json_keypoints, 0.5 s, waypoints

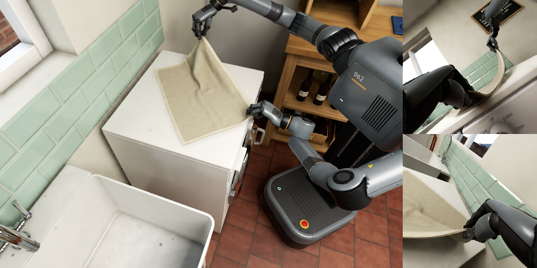R 400 -687 170, 21 1 -98, 98 0 21, 0, tips 16 35 125, 24 50 125, 6 47 125, -14 43 56. L 350 -282 28, 52 -64 -56, -36 43 -83, 0, tips 16 -37 125, 24 -50 125, 6 -49 125, -13 -40 59. Camera 832 294 825, -24 -56 -80, -91 42 -2
{"right": {"points": [375.0, -688.2, 287.1, 390.6, -686.8, 167.7, 410.2, -686.9, 171.9], "thumb": [16.3, 35.1, 125.3], "index": [23.7, 50.3, 124.7], "middle": [5.6, 47.4, 124.9], "ring": [-13.5, 42.5, 56.4]}, "left": {"points": [287.6, -205.3, 95.4, 346.7, -278.1, 19.8, 353.9, -286.7, 36.4], "thumb": [16.0, -36.8, 124.6], "index": [23.7, -49.8, 124.7], "middle": [5.6, -49.4, 125.0], "ring": [-13.3, -40.3, 59.1]}}

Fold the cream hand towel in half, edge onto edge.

{"right": {"points": [304.5, -699.4, 225.7, 347.1, -698.9, 113.0, 365.2, -699.6, 121.6], "thumb": [21.5, 73.2, 108.2], "index": [22.8, 35.5, 117.1], "middle": [5.6, 33.1, 116.0], "ring": [-13.4, 42.6, 56.3]}, "left": {"points": [288.5, -193.8, 108.0, 346.6, -265.0, 30.2, 354.0, -273.9, 46.5], "thumb": [21.2, -70.6, 108.8], "index": [21.8, -32.4, 117.1], "middle": [5.6, -34.4, 115.8], "ring": [-13.3, -41.8, 57.1]}}
